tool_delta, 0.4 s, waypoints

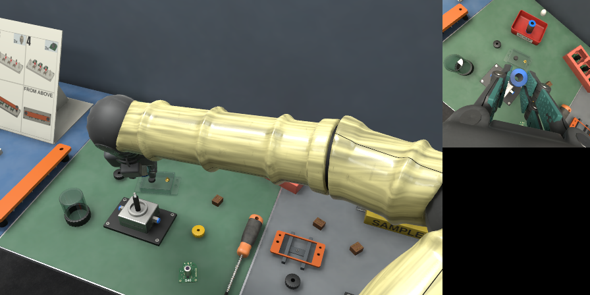R -165 610 606, -3 86 50, 100 0 5, 27. Camera 1613, -1 68 73, 100 1 0

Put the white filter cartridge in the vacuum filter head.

R472474520503499497473
